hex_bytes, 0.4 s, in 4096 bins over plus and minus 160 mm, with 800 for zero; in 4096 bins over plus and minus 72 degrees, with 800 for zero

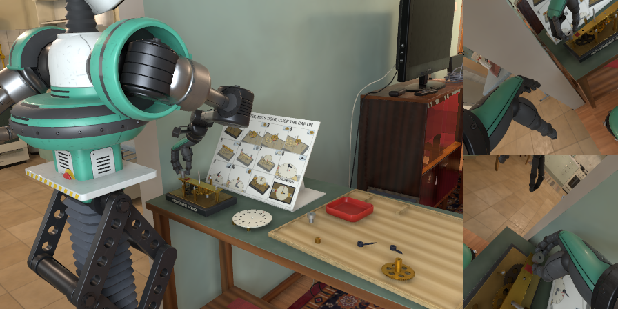R -193 472 1388, 2 100 0, -75 1 66, 24, tips 16 27 124, 24 67 126, 5 66 125, -10 41 57, -22 41 51. L -455 449 1377, 0 100 0, -68 0 -73, 96, tips 15 12 123, 21 -106 124, 4 -106 125, -13 -107 122, -28 -104 102. Base. Camera 1390, -1 29 96, 100 5 0

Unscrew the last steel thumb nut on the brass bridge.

82080480E7FB80BB96A3A7F27E38007FE8167FC80F8238008017F28537FE7E8846800800800800800800000800800800800800800800800800800800800800800800800800800
